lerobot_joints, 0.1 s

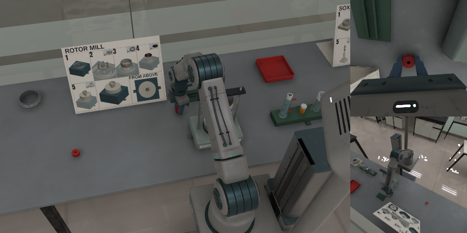R joints 86 51 2 89 -2 39 -96, 113 -569 17, 0 0 -100, -22 98 0, 30. Torso joints 530. Base. Camera 333 424 1238, -12 -61 -78, -98 20 0
{"j1.pos": 85.7, "j2.pos": 51.4, "j3.pos": 1.5, "j4.pos": 89.3, "j5.pos": -1.7, "j6.pos": 39.4, "j7.pos": -96.1, "grip.pos": 28, "t1.pos": 529.8, "forward.pos": 0.0, "left.pos": 0.0, "turn_left.pos": 0.0}

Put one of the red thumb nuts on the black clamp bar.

{"j1.pos": 86.0, "j2.pos": 47.3, "j3.pos": 1.9, "j4.pos": 91.0, "j5.pos": -2.2, "j6.pos": 41.6, "j7.pos": -97.2, "grip.pos": 0, "t1.pos": 530.0, "forward.pos": 0.0, "left.pos": 0.0, "turn_left.pos": 0.0}
